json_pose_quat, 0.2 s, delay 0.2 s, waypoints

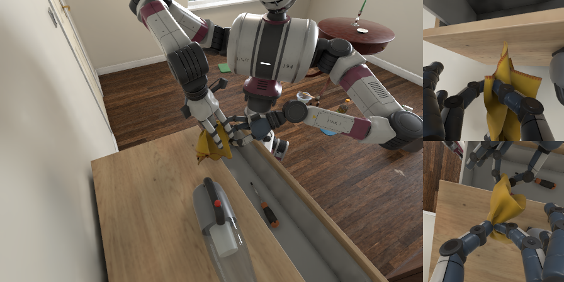R 504 -119 380, -25 9 -97, 47 88 -4, 0, tips 0 -9 145, 23 78 145, 0 8 147, -23 77 145. L 445 -59 282, 36 -81 -47, 91 41 0, 0, tips 0 6 146, 23 -77 145, 0 -10 148, -23 -78 145. Camera 962 45 826, -65 -21 -73, -31 95 0
{"right": {"position": [0.504, -0.119, 0.380], "rotation": [0.131, -0.242, -0.961, -0.014], "gripper": 0.000, "thumb": [0.000, -0.009, 0.145], "index": [0.023, 0.078, 0.145], "middle": [0.000, 0.008, 0.147], "ring": [-0.023, 0.077, 0.145]}, "left": {"position": [0.445, -0.059, 0.282], "rotation": [0.431, 0.466, 0.720, -0.280], "gripper": 0.000, "thumb": [0.000, 0.006, 0.146], "index": [0.023, -0.077, 0.145], "middle": [0.000, -0.010, 0.148], "ring": [-0.023, -0.078, 0.145]}}

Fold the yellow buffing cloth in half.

{"right": {"position": [0.505, -0.118, 0.379], "rotation": [0.130, -0.086, -0.988, 0.016], "thumb": [0.000, 0.018, 0.128], "middle": [0.000, -0.033, 0.117]}, "left": {"position": [0.439, -0.071, 0.282], "rotation": [0.430, 0.469, 0.718, -0.282], "thumb": [0.000, -0.023, 0.126], "index": [0.023, -0.079, 0.145], "middle": [0.000, 0.032, 0.117], "ring": [-0.023, -0.077, 0.145]}}
